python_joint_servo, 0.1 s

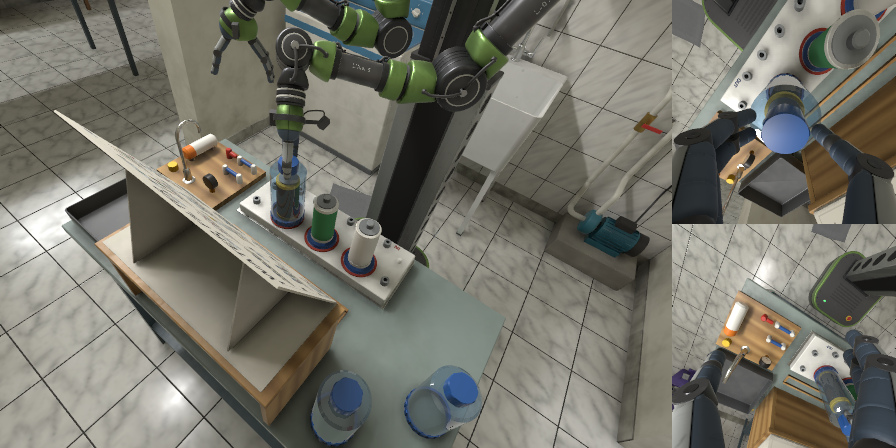R joints 36 -19 134 -11 -77 -165, 319 -421 304, 0 0 -100, -61 79 0, 126, tips 0 -75 145, 12 74 146, -12 74 146. L joints -53 20 79 -40 -97 -94, 441 -143 231, 0 -1 -100, 79 62 -1, 61, tips 0 40 145, 12 -38 147, -12 -38 147. Torso joints 841. Base. Camera 907 275 750, -57 -32 -76, -60 79 12
right.servo_j([0.632, -0.325, 2.340, -0.184, -1.342, -2.884])
right.gripper.move(0.126)
right.move_thumb(0.000, -0.075, 0.145)
right.move_index(0.012, 0.074, 0.146)
right.move_middle(-0.012, 0.074, 0.146)
left.servo_j([-0.925, 0.342, 1.378, -0.696, -1.688, -1.644])
left.gripper.move(0.061)
left.move_thumb(0.000, 0.040, 0.145)
left.move_index(0.012, -0.038, 0.147)
left.move_middle(-0.012, -0.038, 0.147)
torso.move(0.841)
base.move(0.000, 0.000, 0.000)

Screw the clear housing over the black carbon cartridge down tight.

left.servo_j([-0.915, 0.430, 1.246, -0.677, -1.909, -1.313])
left.move_index(0.012, -0.039, 0.147)
left.move_middle(-0.012, -0.039, 0.147)
